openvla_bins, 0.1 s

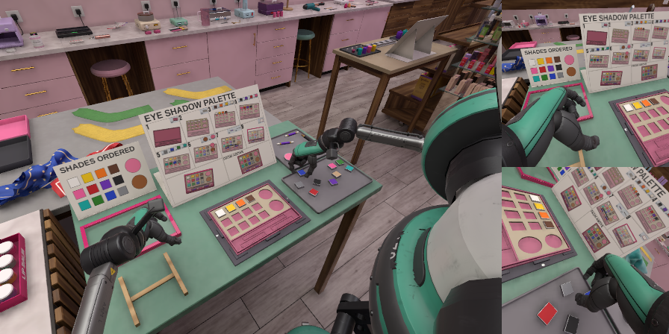R 171 18 910, -3 76 65, -91 -29 29, 18, tips 15 24 125, 15 70 125, 7 44 75, -10 40 66, -21 39 60. L -203 154 654, 44 40 81, 60 53 -59, 45, tips 15 -6 124, 15 -87 126, 6 -44 74, -10 -40 66, -22 -39 59. Base. Camera 658, 3 -75 -66

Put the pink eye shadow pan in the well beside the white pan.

139 124 133 128 138 136 50 128 127 127 128 128 128 128 128 128 128 128 128 128 128 128 128 128 128 128 128 128 118 128 128 128 128 128 128 128 128 128 128 128 128 128 128 128 128 128 128
